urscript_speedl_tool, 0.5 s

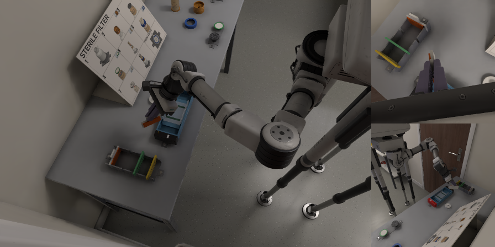R -161 848 456, -57 77 -28, -44 0 90, 5. Base. Camera 1778, -4 89 45, 100 4 0

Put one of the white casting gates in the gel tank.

speedl(in_tool([-0.110, 0.074, -0.081, -0.46, 0.00, 0.55]), a=5)
rq_move(254)
set_base([0.000, 0.000, 0.000])
